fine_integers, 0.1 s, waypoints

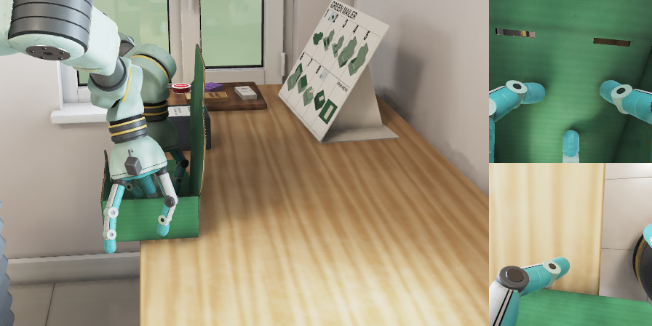R 500 -176 822, 22 -24 -95, -82 48 -31, 98, tips 0 -10 147, 70 43 147, -72 33 148. L 505 33 796, 1 0 -100, 82 57 1, 60, tips 0 40 146, 31 -18 145, -33 -19 145. Base. Camera 495 -1341 1355, 12 93 -34, 99 -13 0
50039,-17564,82196,-14788,26417,-4883,9849,0,-999,14689,7021,4300,14656,-7216,3316,14799,50542,3256,79597,14481,27765,55,6028,0,4039,14572,3122,-1825,14452,-3302,-1855,14494,0,0,0

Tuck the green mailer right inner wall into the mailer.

50259,-17550,82012,-15279,26228,-5059,8422,0,-963,14606,6858,4245,14725,-6509,3081,15057,50276,3384,78551,14518,27900,39,7000,0,4337,14647,3651,-2097,14640,-3737,-2118,14631,-2,-20,-10
